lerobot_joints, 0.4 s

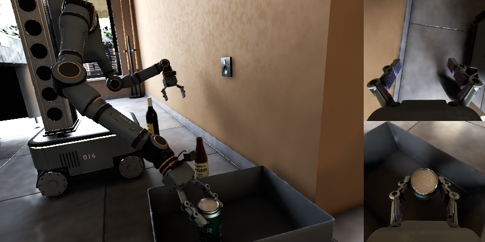R joints -19 42 60 -28 -25 104, 327 -692 126, 42 -67 -62, -85 -53 0, 64. L joints 11 4 97 34 -100 -72, 490 125 291, 9 -49 -87, -99 -17 0, 106. Torso joints 182. Camera 146 -1145 508, 27 93 -26, 95 -30 -9
{"right_j1.pos": -19.2, "right_j2.pos": 42.0, "right_j3.pos": 60.3, "right_j4.pos": -28.1, "right_j5.pos": -25.1, "right_j6.pos": 103.6, "right_grip.pos": 60, "left_j1.pos": 10.7, "left_j2.pos": 4.2, "left_j3.pos": 97.3, "left_j4.pos": 34.3, "left_j5.pos": -100.4, "left_j6.pos": -72.0, "left_grip.pos": 100, "t1.pos": 181.7}

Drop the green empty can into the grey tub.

{"right_j1.pos": -11.9, "right_j2.pos": 37.3, "right_j3.pos": 49.0, "right_j4.pos": -38.9, "right_j5.pos": -20.0, "right_j6.pos": 108.6, "right_grip.pos": 57, "left_j1.pos": 10.7, "left_j2.pos": 4.2, "left_j3.pos": 97.3, "left_j4.pos": 34.3, "left_j5.pos": -100.4, "left_j6.pos": -72.0, "left_grip.pos": 100, "t1.pos": 181.7}
